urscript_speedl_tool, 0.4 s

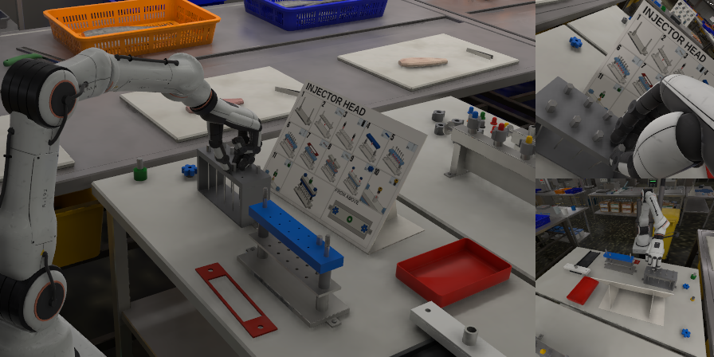R -50 820 1652, 6 100 4, 83 -7 55, 11, tips 21 49 177, 33 80 178, 9 82 178, -14 57 94, -31 56 84. Base. Camera 1811, 2 46 89, 100 -4 0

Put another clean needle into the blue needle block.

speedl(in_tool([0.000, 0.000, 0.000, 0.00, 0.00, 0.00]), a=5)
rq_move(250)
set_thumb([0.000, 0.000, 0.000])
set_index([0.000, -0.012, 0.000])
set_middle([0.000, -0.015, 0.000])
set_ring([0.000, 0.000, 0.000])
set_little([0.000, 0.000, 0.000])
set_base([0.000, 0.000, 0.000])
